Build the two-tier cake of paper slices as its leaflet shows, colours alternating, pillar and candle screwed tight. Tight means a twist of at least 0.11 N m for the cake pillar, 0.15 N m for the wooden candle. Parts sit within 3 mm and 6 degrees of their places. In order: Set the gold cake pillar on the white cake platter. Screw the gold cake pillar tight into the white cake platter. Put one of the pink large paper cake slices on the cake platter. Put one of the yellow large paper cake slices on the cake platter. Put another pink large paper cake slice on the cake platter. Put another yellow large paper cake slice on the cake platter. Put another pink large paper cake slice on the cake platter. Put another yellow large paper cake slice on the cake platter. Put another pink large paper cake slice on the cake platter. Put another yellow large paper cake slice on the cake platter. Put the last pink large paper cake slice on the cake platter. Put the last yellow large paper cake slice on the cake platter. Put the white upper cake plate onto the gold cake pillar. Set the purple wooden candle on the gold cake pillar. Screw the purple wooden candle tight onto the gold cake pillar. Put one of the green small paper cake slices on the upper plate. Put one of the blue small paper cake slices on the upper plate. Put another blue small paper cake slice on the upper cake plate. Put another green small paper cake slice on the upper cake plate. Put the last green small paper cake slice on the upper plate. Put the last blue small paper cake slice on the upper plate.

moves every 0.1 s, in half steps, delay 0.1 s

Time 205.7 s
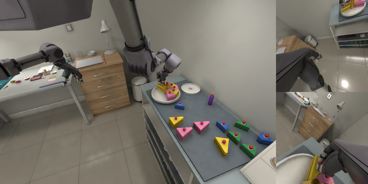C536 R530632448502600504457497590007t515534625i521556625m505558626r488543556l472540551e500554364 L388602423481594472451466419096t515512623i526395624m505394625r484394622l460398603e349538346

Rt500495500i501506500m500505500
Rt500496500i501506500m500506500r500498505l500499504
Rt500498500m500504499r500497506
Rm500501500r500498508l500499504
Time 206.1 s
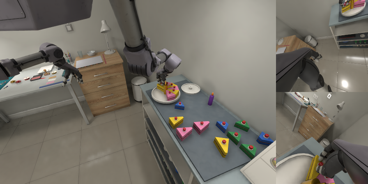C536 R530632448502600504457497590017t515531625i522562625m505563626r488541558l472539553e500554364 L388602423480594472451466419096t515512623i526395624m505394625r484394622l460398603e349538346

R499490502m500499500r500499506l500499504
R499472502r500500504l500499504
R502450492499492502500
R505430476498482501500l500499502
